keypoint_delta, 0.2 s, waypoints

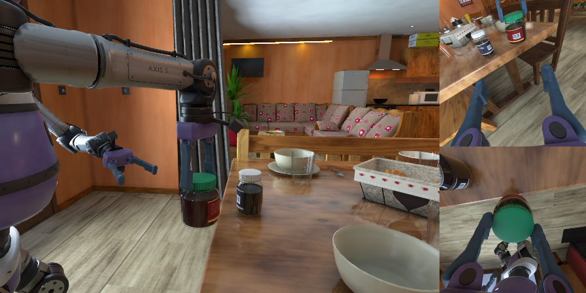R -46 175 512, 1 100 -1, -51 0 -86, 72. L -242 230 698, 77 31 -56, -59 0 -81, 100. Camera 317, 0 21 98, 100 0 0

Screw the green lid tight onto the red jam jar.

R443495564438500502561499498 L515499490500500500500500500
